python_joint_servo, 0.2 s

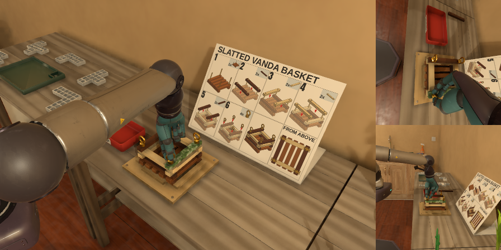R joints 66 58 85 98 -54 72 -41, 490 -104 115, -12 -44 -89, 37 81 -45, 3, tips 15 37 123, 25 55 126, 6 56 123, -10 42 56, -22 42 51. Torso joints 580. Base. Camera 189 -617 672, 46 65 -61, 81 -58 -1
arm.servo_j([1.159, 1.005, 1.484, 1.705, -0.951, 1.249, -0.715])
arm.gripper.move(0.003)
arm.move_thumb(0.015, 0.037, 0.123)
arm.move_index(0.025, 0.055, 0.126)
arm.move_middle(0.006, 0.056, 0.123)
arm.move_ring(-0.010, 0.042, 0.056)
arm.move_little(-0.022, 0.042, 0.051)
torso.move(0.580)
base.move(0.000, 0.000, 0.000)

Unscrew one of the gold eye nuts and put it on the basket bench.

arm.servo_j([1.148, 1.117, 1.572, 1.685, -0.967, 1.421, -1.297])
arm.gripper.move(0.000)
arm.move_thumb(0.016, 0.051, 0.119)
arm.move_index(0.022, 0.046, 0.122)
arm.move_middle(0.006, 0.054, 0.122)
arm.move_little(-0.021, 0.041, 0.052)
